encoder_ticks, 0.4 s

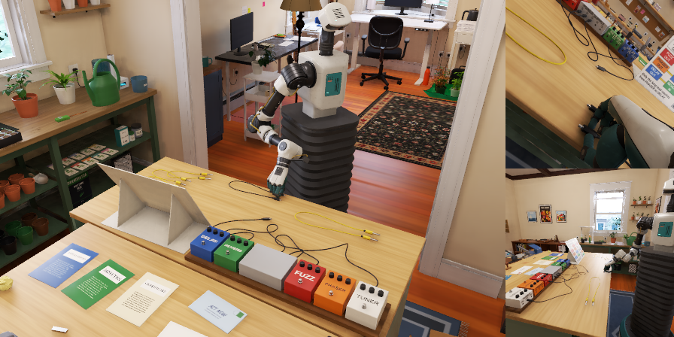R joints -34 19 124 -19 -73 69, 244 -367 -5, 0 0 -100, 61 -79 0, 1, tips 18 34 106, 19 57 107, 6 44 71, -10 40 63, -21 39 58. Torso joints 430. Base. Camera 1711 -1174 1051, -80 37 -48, 42 91 0
1662,2260,3460,1833,1221,2829,1,18,34,106,19,57,107,6,44,71,-10,40,63,-21,39,58,430,0,0,2048

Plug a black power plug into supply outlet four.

1660,2265,3468,1838,1212,2829,0,18,40,104,20,51,105,6,44,66,-10,40,58,-21,39,54,430,0,0,2048
